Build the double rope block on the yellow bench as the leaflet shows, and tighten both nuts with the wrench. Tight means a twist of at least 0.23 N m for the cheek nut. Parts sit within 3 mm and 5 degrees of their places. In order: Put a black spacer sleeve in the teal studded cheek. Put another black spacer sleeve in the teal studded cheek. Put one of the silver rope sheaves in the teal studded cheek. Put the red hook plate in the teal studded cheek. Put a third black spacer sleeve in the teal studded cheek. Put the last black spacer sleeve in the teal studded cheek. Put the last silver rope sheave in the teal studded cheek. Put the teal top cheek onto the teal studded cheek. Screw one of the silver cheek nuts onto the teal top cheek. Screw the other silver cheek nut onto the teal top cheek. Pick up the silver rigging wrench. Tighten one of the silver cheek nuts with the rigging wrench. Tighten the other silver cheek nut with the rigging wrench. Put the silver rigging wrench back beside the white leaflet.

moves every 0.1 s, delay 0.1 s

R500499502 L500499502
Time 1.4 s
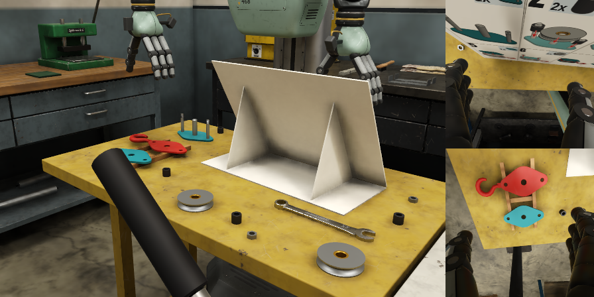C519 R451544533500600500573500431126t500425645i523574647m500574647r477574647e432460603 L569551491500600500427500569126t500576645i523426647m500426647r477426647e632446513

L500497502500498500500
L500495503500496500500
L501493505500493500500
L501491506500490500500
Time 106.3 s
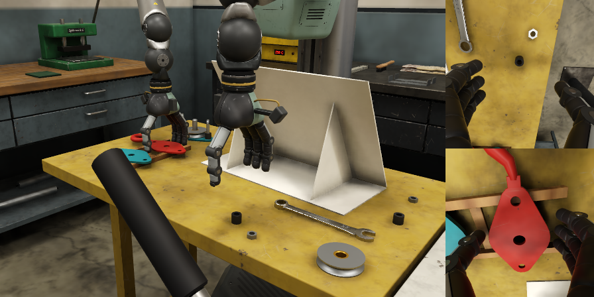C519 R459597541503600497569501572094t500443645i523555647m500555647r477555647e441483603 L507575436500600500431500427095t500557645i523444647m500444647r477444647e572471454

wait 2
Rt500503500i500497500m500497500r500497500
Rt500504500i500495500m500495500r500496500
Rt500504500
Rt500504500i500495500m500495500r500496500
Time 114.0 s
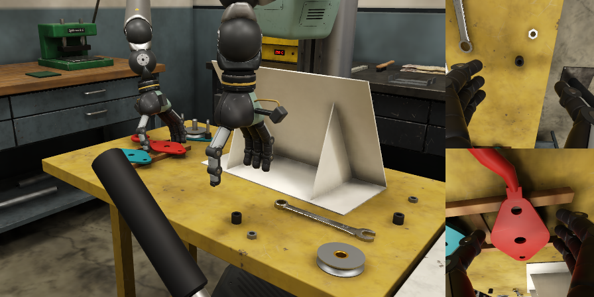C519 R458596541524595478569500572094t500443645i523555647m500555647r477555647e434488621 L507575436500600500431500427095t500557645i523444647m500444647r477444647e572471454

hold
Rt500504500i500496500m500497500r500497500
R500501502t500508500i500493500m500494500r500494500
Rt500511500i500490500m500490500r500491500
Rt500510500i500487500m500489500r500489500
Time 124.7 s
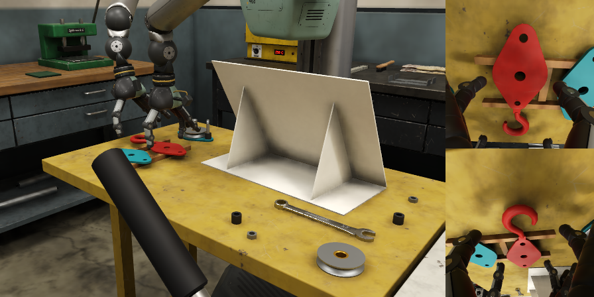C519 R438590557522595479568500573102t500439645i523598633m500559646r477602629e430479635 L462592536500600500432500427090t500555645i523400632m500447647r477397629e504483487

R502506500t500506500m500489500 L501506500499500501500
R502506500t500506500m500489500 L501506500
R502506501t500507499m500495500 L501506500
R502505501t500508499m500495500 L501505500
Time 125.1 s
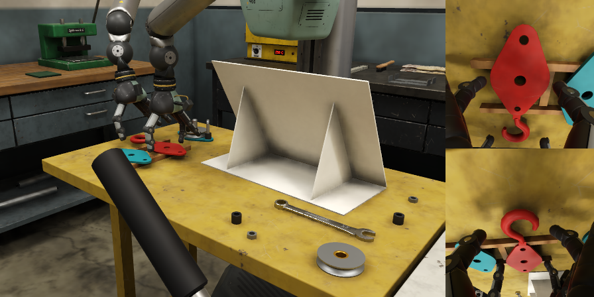C519 R438593557521596479568501573084t500445645i523598633m500547646r477602629e430481634 L462595536500600499432499427090t500555645i523400632m500447647r477397629e503485487

R502506500t500508500m500496500 L501505501
R502506500501500500500t500503500m500498500 L501504501
R501505500t500504500i500503497m500487499r500499501 L502503500
R500504500t500499500i500504496m500499500r500501500
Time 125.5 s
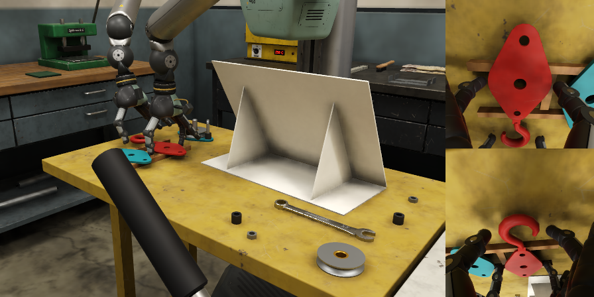C519 R439596557521596480568500573074t500452645i523598633m500543647r477602629e431483633 L462597536499600499432499427090t500555645i523400632m500447647r477397629e503487488

R501503500t500502500 L501500500
R502501500t500504500
hold
hold
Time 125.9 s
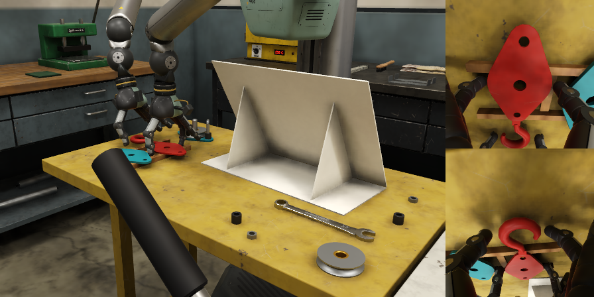C519 R439597557521596480568500573070t500454645i523598633m500541646r477603628e431484633 L462597536499600499432499427090t500555645i523400632m500447647r477397629e503487488

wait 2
Rt500502500m500497500 Lt500497500i500497497m500502500
Rt500505500m500495500 Lt500495500m500505500
Lt500495500
Rt500505500m500495500 Lt500496500m500505500
Rt500505500m500495500 Lt500499500m500501500
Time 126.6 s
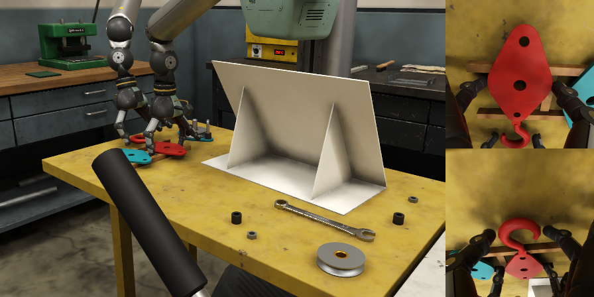C519 R439597557521596480568500573062t500459645i523598633m500538647r477603629e431484633 L462597536499600499432499427084t500552645i523401632m500450647r477397629e503487488

Rt500505500m500495500 Lt500497500i500497497m500508500r500502502
Rt500505500m500499500 Lt500491500i500500499m500518499r500505505
Ri500504496m500494499r500499501 Lt500485500i500503503m500526498r500506505
Rt500509498i500502499m500484497r500496503 Lt500485500i500505504r500506505
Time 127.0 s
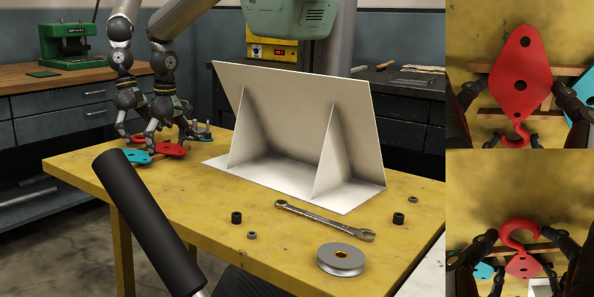C519 R439597557521596480568500573056t500462645i523598633m500536647r477603629e431484633 L462597536499600499432499427081t500551645i523403634m500453646r477399631e503487488

Rt500514497i500498501m500475494r500493506 Lt500482499i500505504m500526497r500506505
Rt500515497i500495504 Li500505503r500506505
Rt500516497i500494505m500475494r500494505 Li500504503r500507505
Ri500493505r500494505 Li500503502
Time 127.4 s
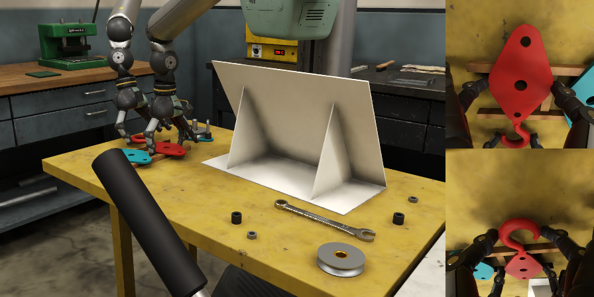C519 R439597557521596480568500573053t500463645i523595635m500534646r477597634e431484633 L462597536499600499432499427080t500551645i523409639m500453647r477406637e503487488

Rr500493505 Li500504503
Ri500496503r500493505 Li500502501r500504502
Ri500495503r500496503 Lr500505503
Rr500496502
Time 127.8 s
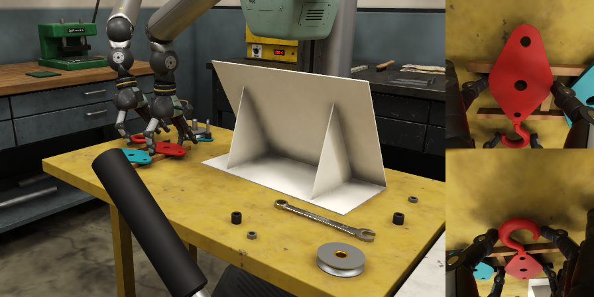C519 R439597557521596480568500573053t500463645i523589640m500534646r477590639e431484633 L462597536499600499432499427080t500551645i523413641m500453647r477413641e503487488

Ri500499501r500499501 Lr500505503
Ri500498501
Rr500498501
Ri500499500r500499501
Ri500499500
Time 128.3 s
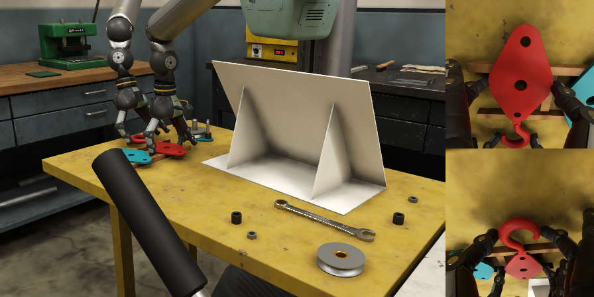C519 R439597557521596480568500573053t500463645i523584643m500534646r477587641e431484633 L462597536499600499432499427080t500551645i523416643m500453647r477418644e503487488

R501498500i500498501r500499500 L501498500
R501497501i500496502r500500499 L502497500
R501495501 L502496501
R501494501r500497502 L502494501
R501494501i500498501r500493503 L501493500
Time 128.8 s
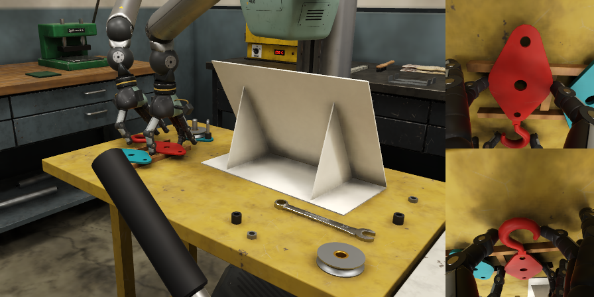C519 R439596557521596480568500573053t500463645i523581644m500534646r477586641e431484633 L462597536499600499432499427080t500550645i523416643m500453647r477418644e503487487

R501494501 L501494500
R501493500r500497501 L501494500
R501494500i500499500r500497501 L501494500
R501495500 L501494500
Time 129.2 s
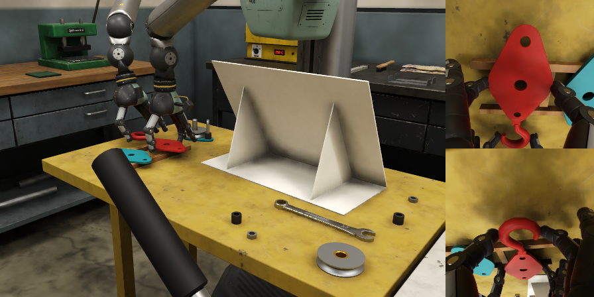C519 R439594557521596480568500573053t500463645i523580645m500534646r477579644e430482634 L462595536500600499432499427080t500550645i523416643m500453647r477418644e503485487

hold
Ri500499500 L502497500
R502498501
hold
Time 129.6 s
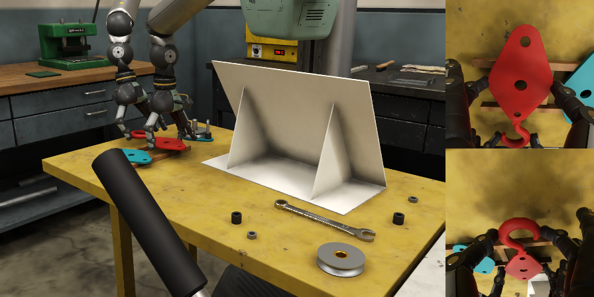C519 R439593557521596480568500573053t500463645i523579645m500534646r477578645e430482634 L462593536499600499432499427080t500550645i523416643m500453647r477418644e504485487

hold
R500496501 L501497500
R500494501 L500495501
R501491501 L501492500
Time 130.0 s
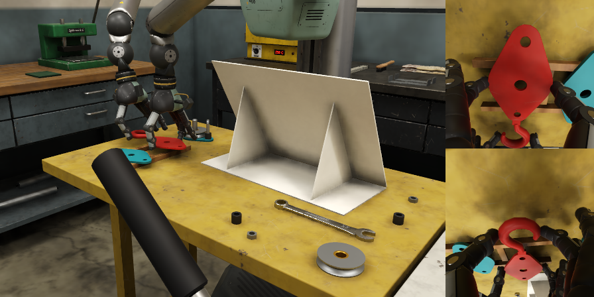C519 R439593557521596480568500573053t500463645i523578645m500534646r477578645e430481634 L462593536499600499432499427080t500550645i523416643m500453647r477418644e504485487

R501489500 L501489500
R501486500 L501485500500500500500
R501484501 L502483501
R501481502 L501480502e500487500
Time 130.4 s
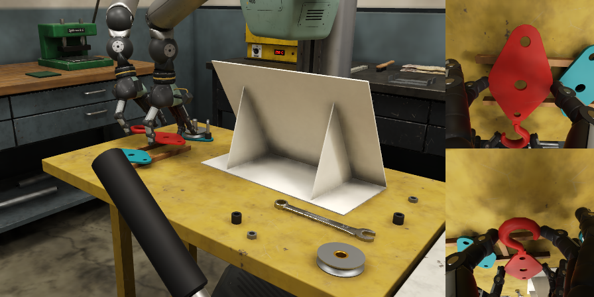C519 R439589557521596480568500573053t500463645i523578645m500534646r477578645e430479635 L462589536500600499432499427080t500550645i523416643m500453647r477418644e504482486

R501479504 L500479503
R501480508 L500480507
R500483512 L501483511
R500488515500499500500 L500488515500499500500
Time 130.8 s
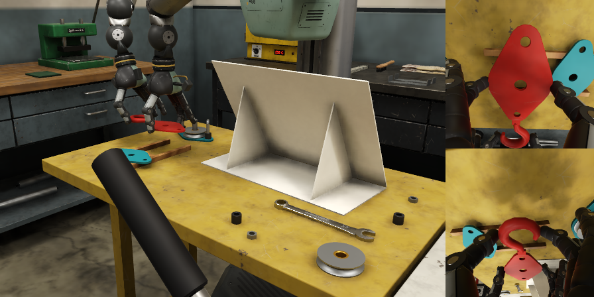C519 R439581559521596480568500573053t500463645i523578645m500534646r477578645e430474639 L461581537500600499432499427080t500550645i523416643m500453647r477418644e504477486

R499493518 L500493518
R499497520 L500497520
R500499520500499500500 L501499520500499501500
R500498519500499501500 L501499520e490499516
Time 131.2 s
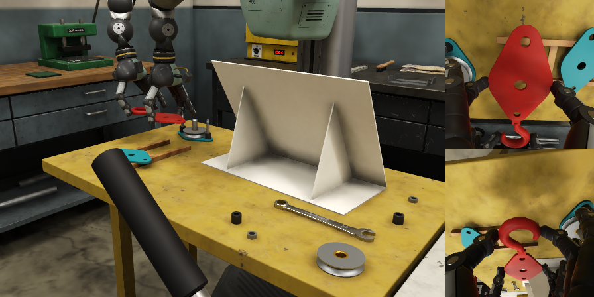C519 R438578566521596480567500574053t500463645i523578645m500534646r477578645e430472646 L461578545500600499432499426080t500550645i523416643m500453647r477418644e501476491

R500498519 L501498520e490493517
R501498520e501496514 L503498520500499500500e491490517
R504499520500499500500 L506498519500499500500
R506498518 L508498518
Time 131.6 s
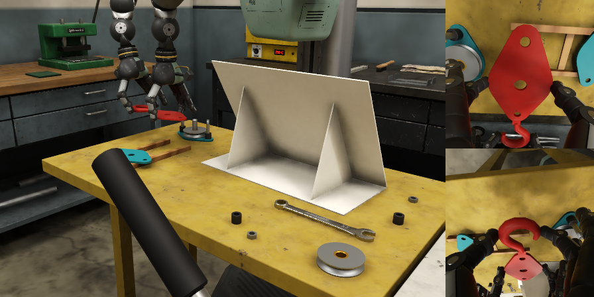C519 R438578575521596480567501575053t500463645i523578645m500534646r477578645e431471654 L461578554499600499433499425080t500550645i523416643m500453647r477418644e496474497

R509499517 L512500517
R511498516 L514499516500499501500
R513498515501500501500 L515499515
R514497515 L515499515
